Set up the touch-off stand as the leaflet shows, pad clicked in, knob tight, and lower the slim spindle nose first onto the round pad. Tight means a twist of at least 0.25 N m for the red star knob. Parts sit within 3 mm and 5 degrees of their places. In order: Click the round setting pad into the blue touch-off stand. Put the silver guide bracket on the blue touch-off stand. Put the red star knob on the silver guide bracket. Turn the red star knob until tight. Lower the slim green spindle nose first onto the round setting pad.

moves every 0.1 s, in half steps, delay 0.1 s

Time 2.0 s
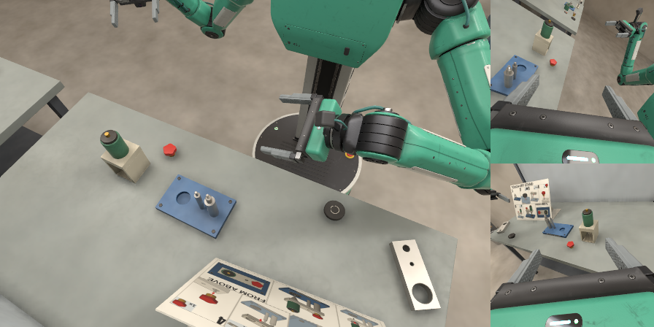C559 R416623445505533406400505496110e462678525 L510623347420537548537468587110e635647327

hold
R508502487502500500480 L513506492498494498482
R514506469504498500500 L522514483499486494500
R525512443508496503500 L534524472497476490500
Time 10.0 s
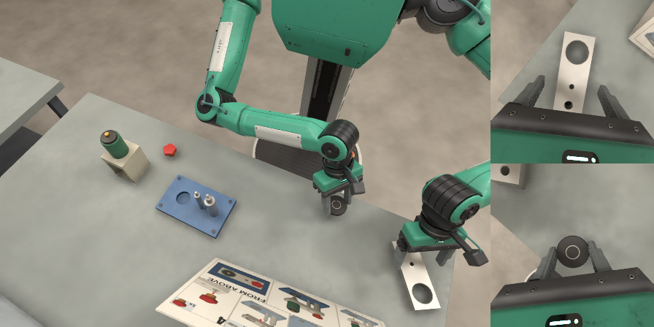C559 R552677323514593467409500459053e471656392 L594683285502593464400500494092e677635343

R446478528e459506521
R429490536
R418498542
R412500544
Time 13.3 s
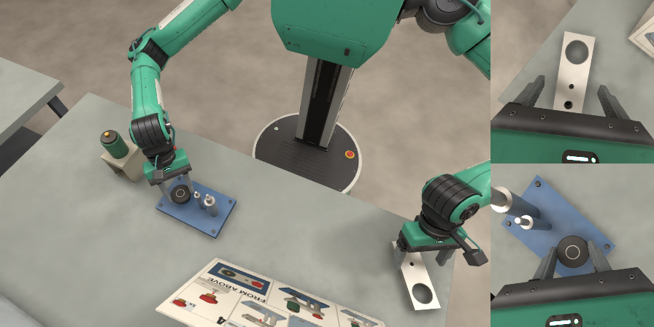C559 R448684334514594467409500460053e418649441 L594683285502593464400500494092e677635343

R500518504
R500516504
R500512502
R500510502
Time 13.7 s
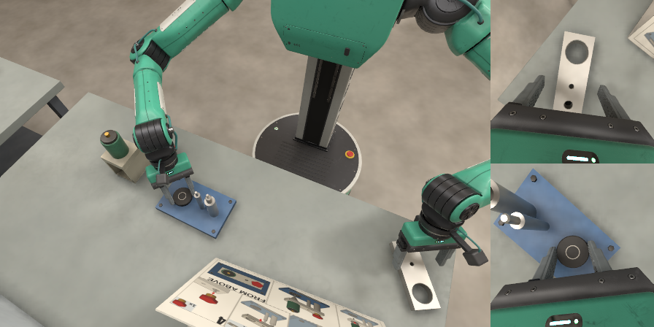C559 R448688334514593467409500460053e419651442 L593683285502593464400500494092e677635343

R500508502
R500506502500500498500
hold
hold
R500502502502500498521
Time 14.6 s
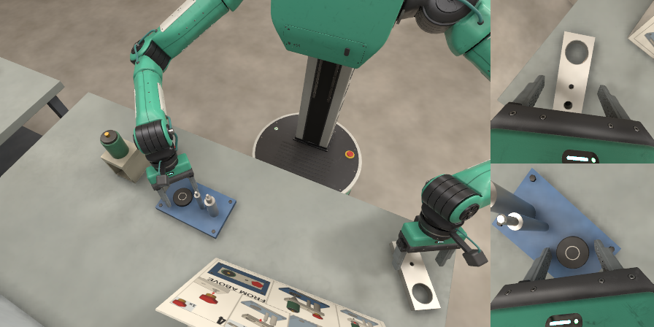C559 R448688334514593467409500460074e419651442 L593683285502593464400500494092e677635343

hold
hold
hold
R497486506 L500508498500500500492
R495470511 L501518494
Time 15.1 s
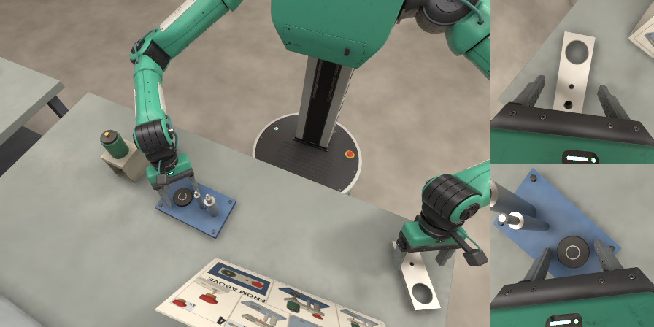C559 R448686335514593467409500460074e419650442 L594684284502593464400500494084e677635343

R494456519500496500500 L501528490
R491452527502492502500 L501534488
R488462535503484504500 L501528490
R485478542505476507500 L500518496500500500460
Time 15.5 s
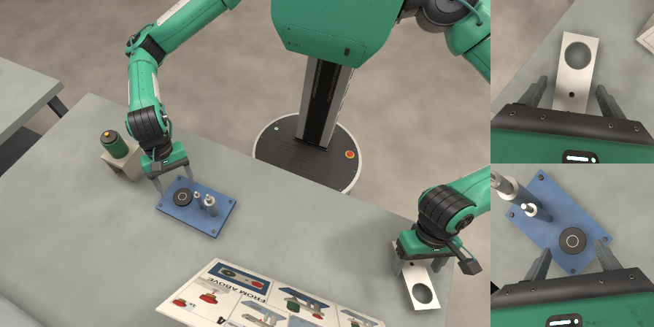C559 R445677341515594470413498451074e415646446 L594691281502593464400500494074e676638344

R485492544507472507500 L500508500500500500460
R485502544507468509500 L500500502498500500460
R485504542507466509500 L502500502498500500490
R485504544507468509500 L502500502500500500490
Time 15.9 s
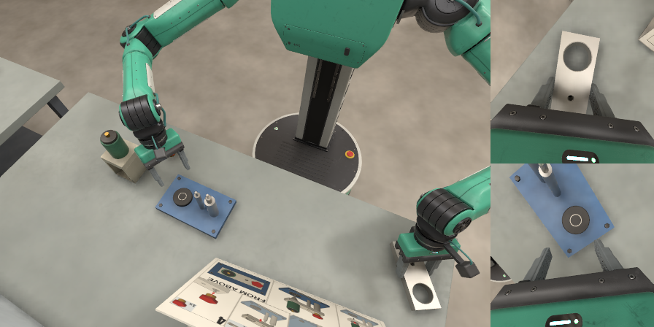C559 R442678349514596478425496434074e412642451 L594692281502593464400500494058e675638344

R485504544507468509500 L500500502500500500490
R485506544509468509500
R485506542509468509500
R485504542507468509500
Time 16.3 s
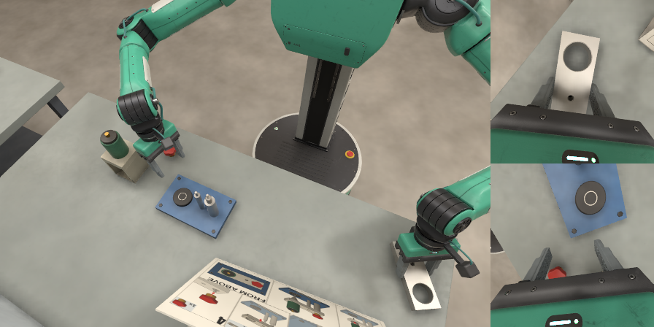C559 R439679359512598487445495417074e410639456 L594692281502593464400500494058e675638344

R483504542507468509500
R483504542507468509500
R483504542507468511500
R485504542507468511500
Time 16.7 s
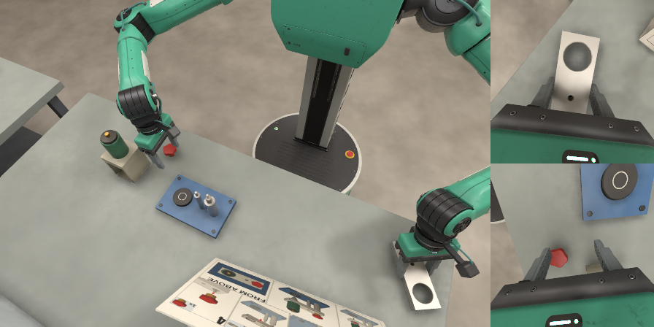C559 R435681368506600494468496405074e408636461 L594692281502593464400500494058e675638344

R485504540507470509500
R486502535507474507500
R489502527505482505500
R494500517503488504500
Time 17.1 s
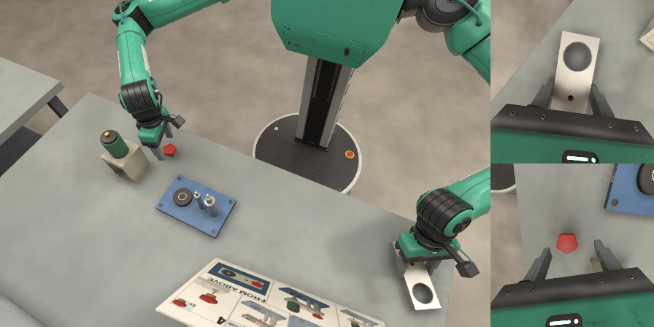C559 R431682376501600500488500401074e407634466 L594692281502593464400500494058e675638344

R499500510502494502500
hold
R500498500
hold
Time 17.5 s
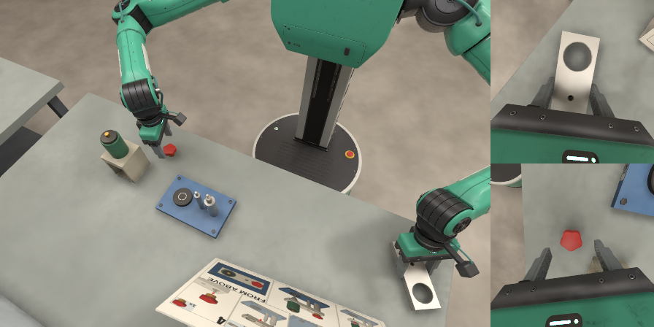C559 R431682376500600500489500401074e407633466 L594692281502593464400500494058e675638344

hold
hold
R502498502
hold
R502500502
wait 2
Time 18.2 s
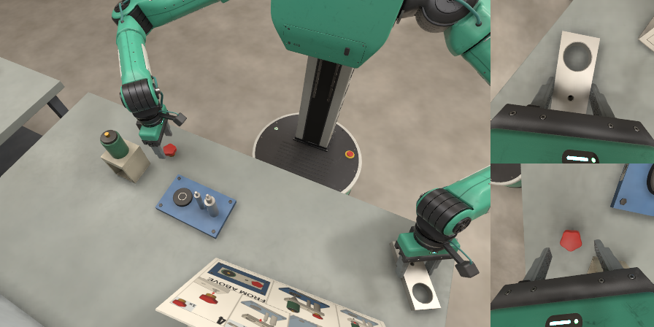C559 R432682376500600500489500401074e407633466 L594692281502593464400500494058e675638344

hold
L502484500
L500466500
L496444503500502500500
L487428508498506500500
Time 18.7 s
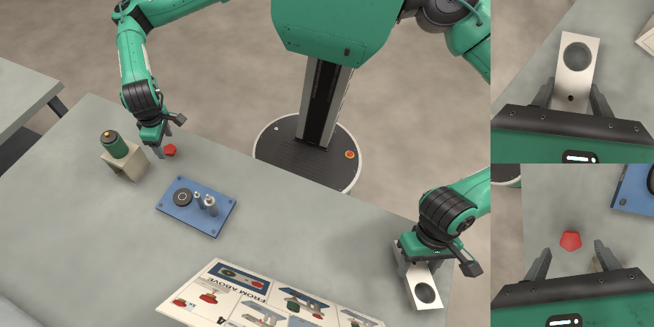C559 R432682376500600500489500401074e407633466 L593686282502593464400500495058e675637343

L472428515498514500500
L457442521500522500500
L444456527500530500500
L436464530500534500500
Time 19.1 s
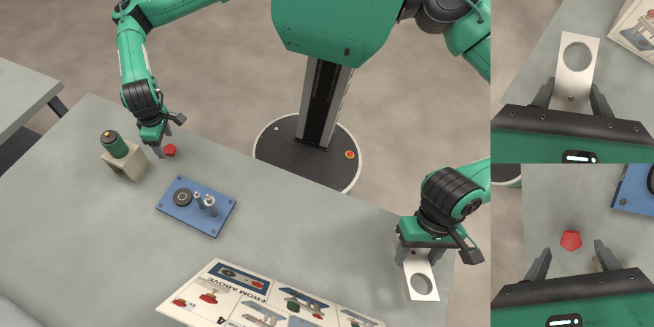C559 R432682376500600500489500401074e407633466 L583673287495593464401500515058e672635339

L432468532500536500500
L431468534500536500500
L433468534500536502500e463500475
L433470534500536502500
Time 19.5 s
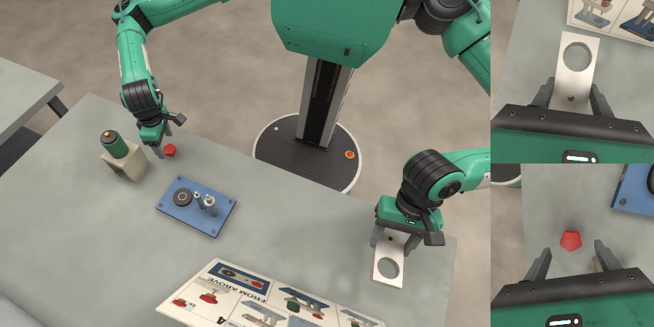C559 R432682376500600500489500401074e407633466 L569667293486593467408500538058e664636334

L433470534500536500500
L433470536500536500500
L433470536500536502500
L433474536500536502500
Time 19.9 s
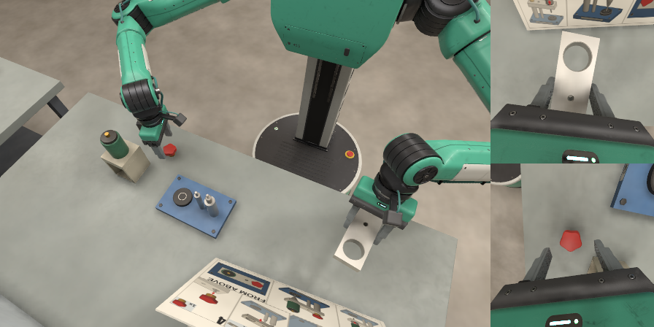C559 R431682376500600500489500401074e407634466 L554661300477593472422500563058e654637329

L433476534500534500500
L433478536500534500500
L433478536500536500500
L433480536500536500500
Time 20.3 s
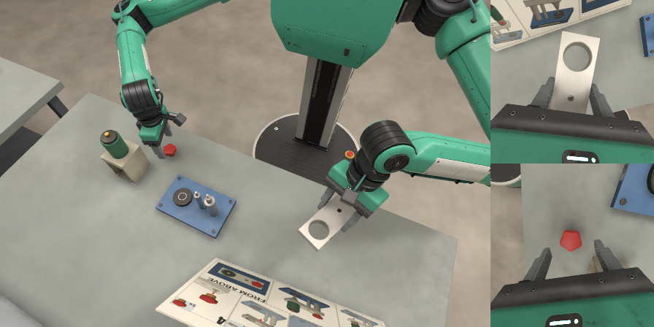C559 R431682376500600500489500401074e407634466 L538657308471593479442500582058e642637324

L433482536500536502500
L433486538500536502500
L433486538500536500500
L433488538500536500500
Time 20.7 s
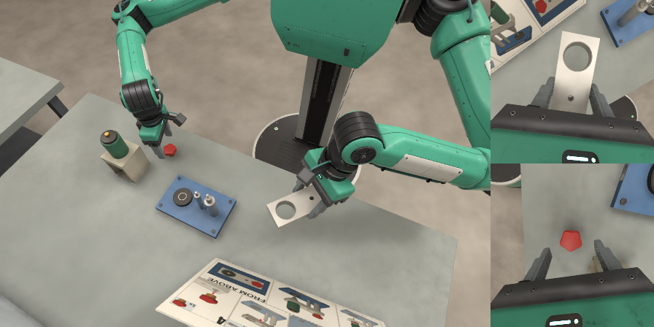C559 R431682376500600500489500401074e407633466 L523655316466593488467500594058e628637321

L433490536500536502500
L435492536500534502500
L435492538500534500500
L433494538500536500500
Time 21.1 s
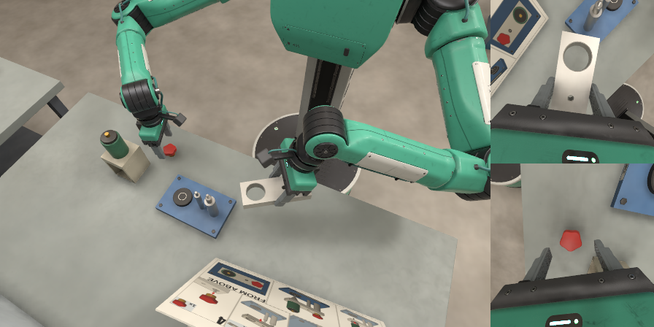C559 R431682376500600500489500401074e407633466 L505654325464593499498500600058e613636320

L433494538500536502500
L435496538500536502500
L437496539500536500500
L437494539500534500500
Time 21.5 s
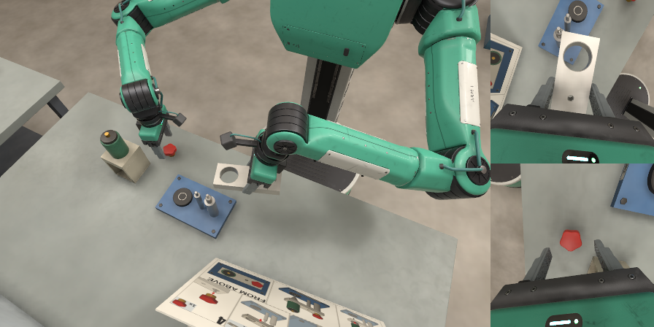C559 R431682376500600500489500401074e407633466 L492654332465593508523500597058e598635321

L439494535500532502500
L446494532500530502500
L463496524500522500500
L480496514500514500500
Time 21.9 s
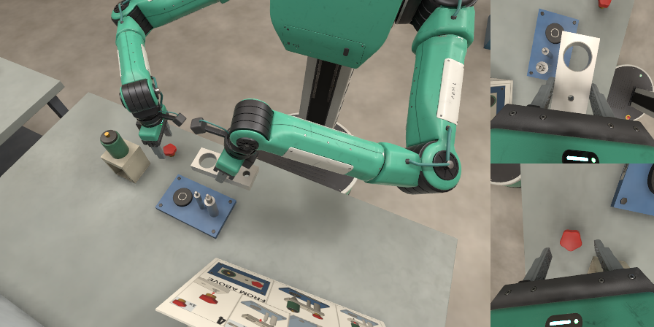C559 R431682376500600500489500401074e407633466 L479654339468593516545500590058e585633323

L493494505
hold
hold
hold
hold
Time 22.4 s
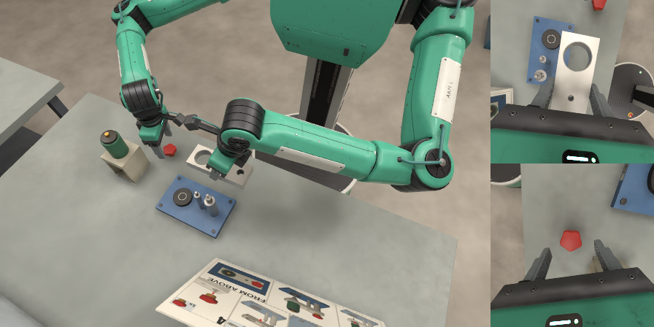C559 R431682376500600500489500401074e407633466 L478654339468593517546500589058e583632323

hold
L506496501
L508496501
hold
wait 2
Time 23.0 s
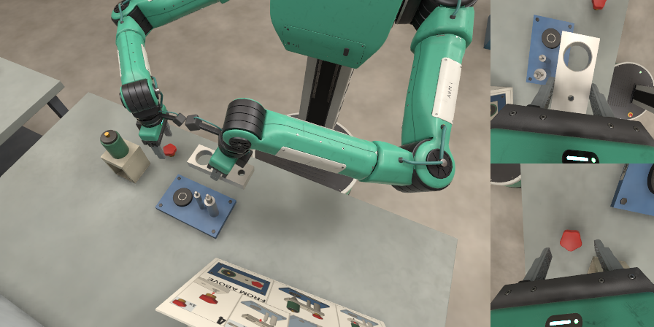C559 R431682376500600500489500401074e407633466 L479654339468593517546500589058e584633323

L489496495
L471496488500500502500
L452498480
L439498474502500502500
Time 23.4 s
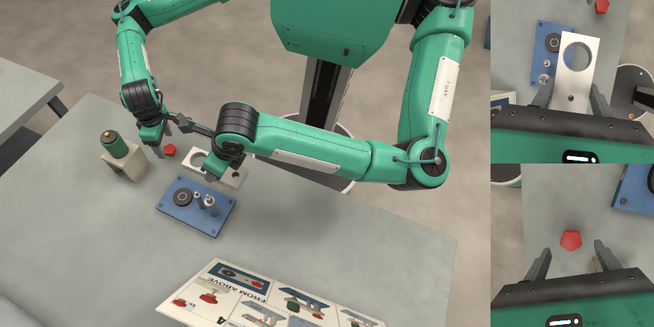C559 R431682376500600500489500401074e407633466 L472654336468593517546500589058e578631325

L435498474
L441498475
L458504483
L475512489500500504500
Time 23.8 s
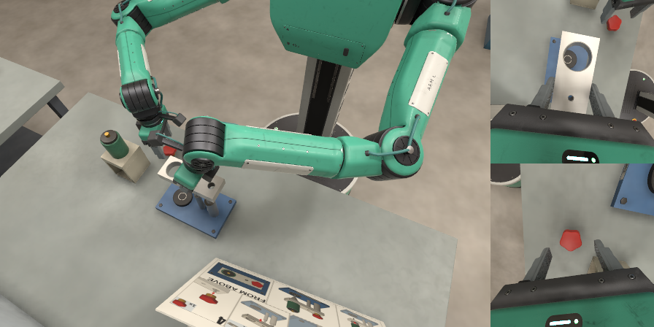C559 R431682376500600500489500401074e407633466 L458656331467593518546499589058e567627329

L491522495
L502528498
L504526500500500502500
L504522502502500504500
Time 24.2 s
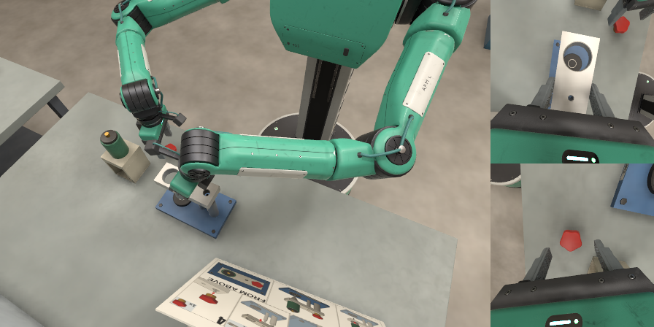C559 R431682376500600500489500401074e407633466 L457663330465592518546500589058e567630330

L504518502503500506500
L504518502503500506500
L504518502503500506500
L504514502503500504500
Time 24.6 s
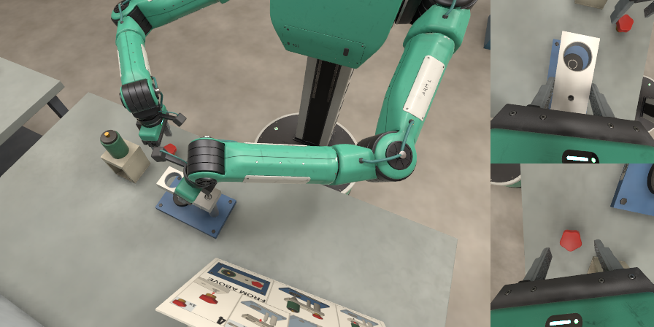C559 R431682376500600500489500401074e407633466 L457667330462590520546500589058e569635330

hold
hold
hold
L504502502500500500522
L504498502
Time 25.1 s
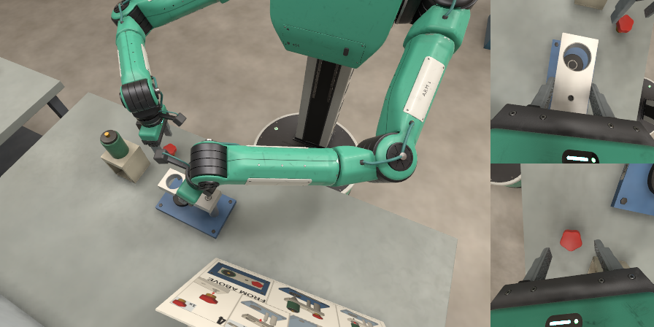C559 R431682376500600500489500401074e407634466 L457668330461590520546500589059e569635330

hold
L502496500
hold
hold
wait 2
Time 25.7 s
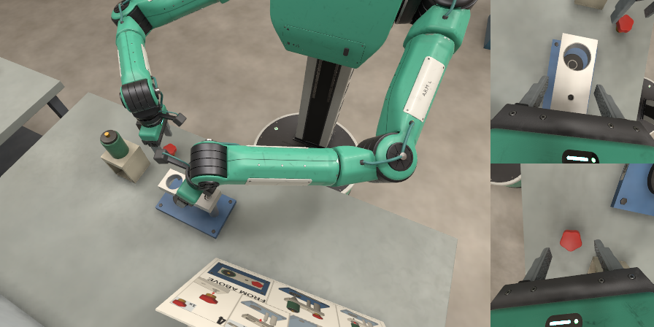C559 R431682376500600500489500401074e407634466 L457668330461590520546500589080e569635330

R504508502500498500492 L508484499e500502502
R504520502500496500500 L517470496
R506532503500494500500 L527454491500498500500
R508540503500492500500 L537444492500496500500
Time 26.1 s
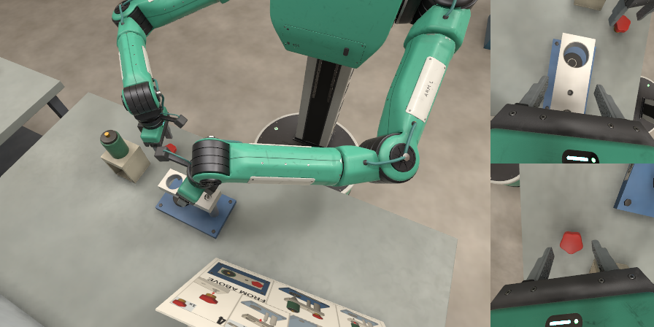C559 R432688376501600500493500400066e407635467 L461660329461590520545500589080e572634329

R508532503500492502500 L552450500500488498500
R506518503500496502460 L563460510500482496500
R504506502500498500460 L578466518501476494500
R502500500500500500460 L592466523499470494500
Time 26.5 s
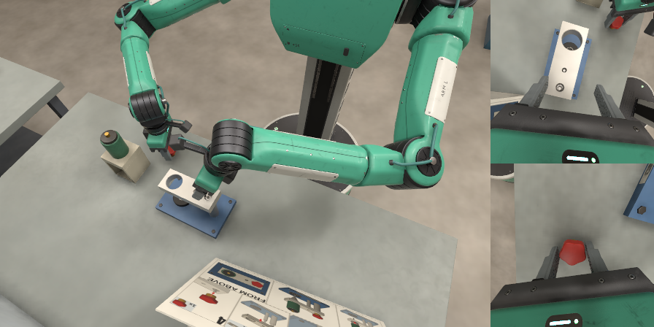C559 R432692377500600500496500400038e408636467 L476652331461591513530499595080e583632323

R502500500500500500490 L598468524499466494500
R502500500500500500490 L598468524499466494500
R502500500500500500490 L596468524501468492500
L596468524501468492500e556496491
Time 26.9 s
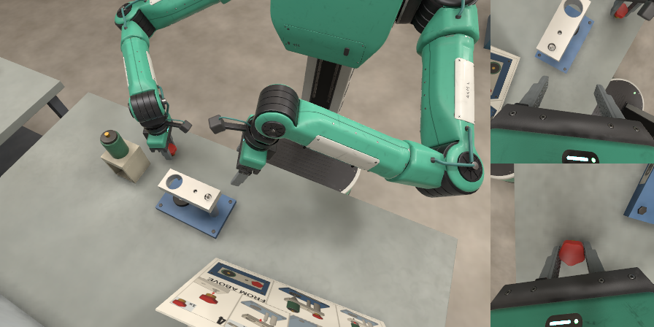C559 R432692377500600500496500400038e408637467 L497645337463593503505499600080e599631319

L598468526501468492500e553496492
L596468526499468492500e554486490
L584472520499472494500e554464488
L569478516501478494500e552458488
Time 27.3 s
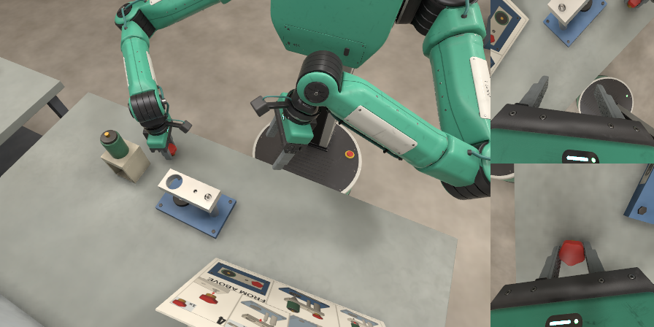C559 R432692377500600500496500400038e408637467 L517638342467594494483500598080e612627317

L547484512500484496500e535464492
L529490508500490496500e521474494
L515494506e508484497
hold
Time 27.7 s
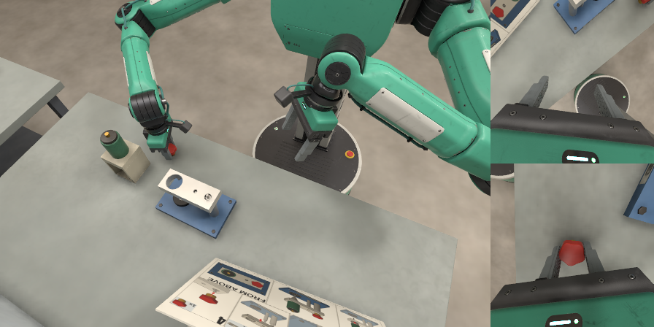C559 R432692377500600501496501400038e408637467 L522637343470595492476500597080e617621316

hold
hold
R502486500
R502470500
R504450498 L502498500
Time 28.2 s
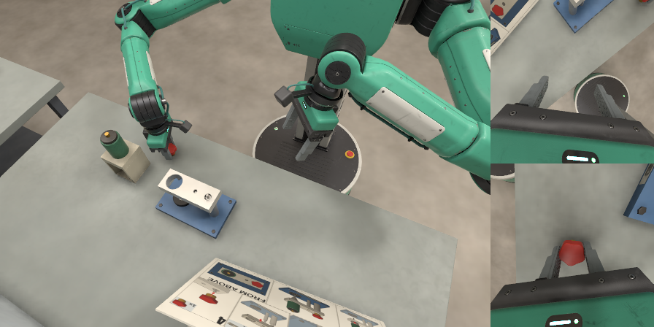C559 R432689377500600500496500400038e408636467 L522637343470595493476500597080e617621316

R507436495
R512430483500498500500
R518432470500496500500
R528436453500494500500
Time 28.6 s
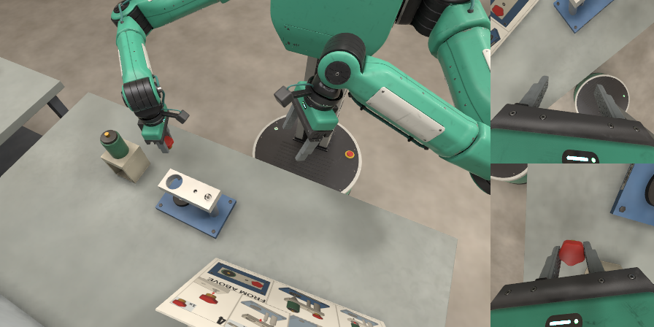C559 R435675373500600500497500400038e407632461 L522637343470595493476500597080e617621316

R535438442500494500500
R540440434500492500500e510476415
R541444430500492500500e511454411
R543452427500492500500e515454413
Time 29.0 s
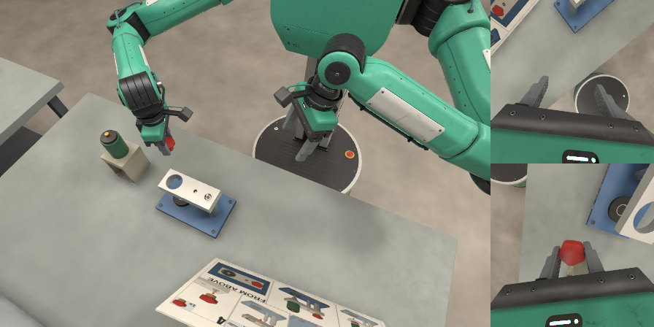C559 R441663360500600500503500400038e409627443 L522637343470595493476500597080e617621316

R545460425498492500500e521456414
R546468421498492500500e529462413
R546474419498492500500e537472412
R548482419498492502500
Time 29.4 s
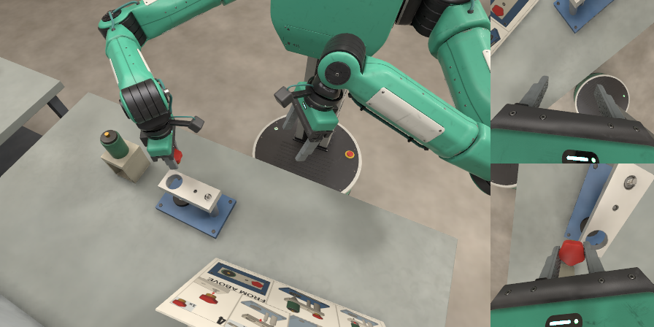C559 R451656343501600501509501400038e415618424 L522637343470595493476500597080e617621316

R546486423498492502500
R540492434500494500500 L502498502
R533496448498494500500
R520498464
